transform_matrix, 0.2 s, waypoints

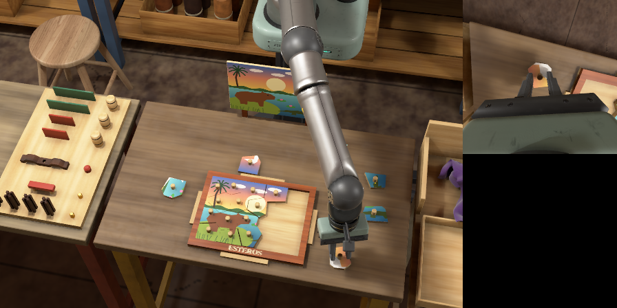R 754 248 30, 16 5 -99, 32 -95 0, 28. Base. Camera 1502 222 1480, -55 -17 -81, -22 97 -5
matrix: 0.932 0.323 0.162 0.754 0.319 -0.946 0.053 0.248 0.171 0.003 -0.985 0.030; gripper: 0.028
base: 0.000 0.000 0.000

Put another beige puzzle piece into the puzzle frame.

matrix: 0.932 0.324 0.163 0.754 0.319 -0.946 0.053 0.248 0.171 0.002 -0.985 0.024
